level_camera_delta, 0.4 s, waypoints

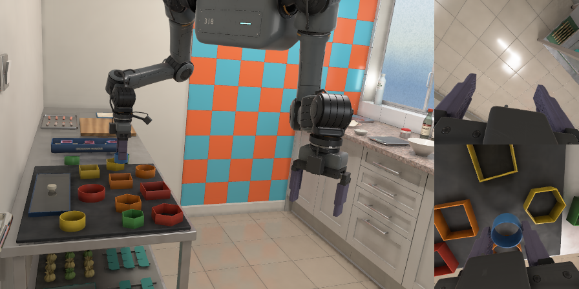R -307 437 1380, 0 100 -1, -33 1 94, 48. L 250 334 825, 0 100 0, -79 0 61, 94. Base. Camera 524, 2 26 97, 100 -9 0

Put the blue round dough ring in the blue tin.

R411476628500500500497 L499500501 B500500500
